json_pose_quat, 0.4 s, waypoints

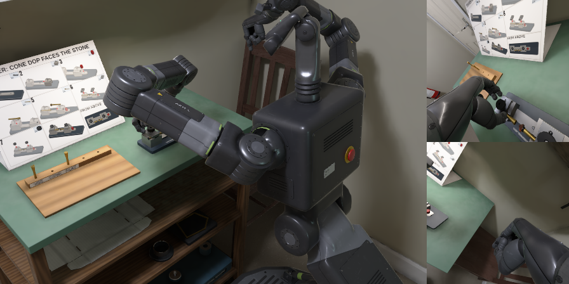R 432 -235 254, 0 -1 -100, 100 0 0, 0, tips 22 44 80, 18 48 125, 6 44 75, -10 40 66, -22 38 59. L 501 167 73, 0 0 -100, -53 -85 0, 35, tips 15 -22 124, 24 -72 125, 6 -72 125, -10 -40 66, -21 -39 60. Camera -457 898 810, 57 -61 -55, -72 -69 2
{"right": {"position": [0.432, -0.235, 0.254], "rotation": [0.002, 0.707, 0.707, -0.002], "gripper": 0.000, "thumb": [0.022, 0.044, 0.080], "index": [0.018, 0.048, 0.125], "middle": [0.006, 0.044, 0.075], "ring": [-0.010, 0.040, 0.066], "little": [-0.022, 0.038, 0.059]}, "left": {"position": [0.501, 0.167, 0.073], "rotation": [0.002, 0.961, -0.275, 0.001], "gripper": 0.035, "thumb": [0.015, -0.022, 0.124], "index": [0.024, -0.072, 0.125], "middle": [0.006, -0.072, 0.125], "ring": [-0.010, -0.040, 0.066], "little": [-0.021, -0.039, 0.060]}}

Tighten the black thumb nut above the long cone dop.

{"right": {"position": [0.431, -0.235, 0.254], "thumb": [0.021, 0.044, 0.081], "index": [0.017, 0.048, 0.124], "middle": [0.006, 0.043, 0.075], "ring": [-0.010, 0.040, 0.067]}, "left": {"position": [0.501, 0.166, 0.074], "rotation": [0.000, 0.982, 0.189, -0.001], "thumb": [0.015, -0.021, 0.124], "middle": [0.007, -0.073, 0.125], "little": [-0.021, -0.039, 0.059]}}
